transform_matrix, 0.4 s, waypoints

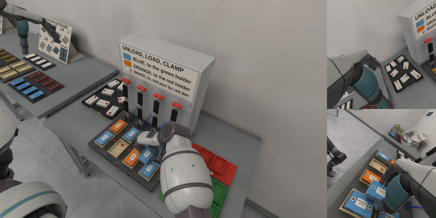R 557 -298 79, 0 2 -100, 2 100 2, 45, tips 21 26 153, 29 91 154, 6 91 154. L 556 271 441, 0 0 -100, -100 0 0, 119, tips 21 14 152, 30 -130 154, 6 -130 154. Base. Camera 224 -557 795, 62 35 -70, 54 -84 6
right matrix: -1.000 0.018 0.005 0.557 0.018 1.000 0.016 -0.298 -0.005 0.016 -1.000 0.079; gripper: 0.045; thumb: 0.021 0.026 0.153; index: 0.029 0.091 0.154; middle: 0.006 0.091 0.154
left matrix: 0.000 -1.000 0.000 0.556 -1.000 0.000 -0.001 0.271 0.001 0.000 -1.000 0.441; gripper: 0.119; thumb: 0.021 0.014 0.152; index: 0.030 -0.130 0.154; middle: 0.006 -0.130 0.154
base: 0.000 0.000 0.000

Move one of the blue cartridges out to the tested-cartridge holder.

right matrix: -1.000 0.011 0.002 0.584 0.011 1.000 -0.001 -0.449 -0.002 -0.001 -1.000 0.073; gripper: 0.030; thumb: 0.022 0.043 0.150; index: 0.029 0.080 0.152; middle: 0.006 0.085 0.152
left matrix: 0.000 -1.000 0.000 0.556 -1.000 0.000 0.000 0.271 0.000 0.000 -1.000 0.441
